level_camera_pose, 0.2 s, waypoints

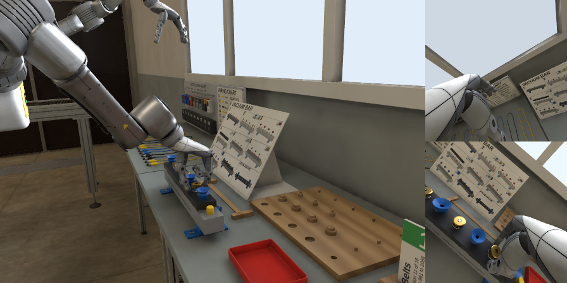R -59 320 814, 0 100 -2, 89 1 45, 21, tips 14 25 134, 16 77 135, 7 47 80, -11 43 71. L -159 -91 1338, 0 100 0, -84 0 -54, 104, tips 9 10 133, 25 -112 135, 6 -113 135, -11 -113 131. Camera 415, -1 24 97, 100 5 0
R485580453500600498589501545021t500500500i500500500m500500500r500500500 L460477584500600500416500446104t500500500i500500500m500500500r500500500

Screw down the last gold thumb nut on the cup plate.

R485580453500600500573500569020
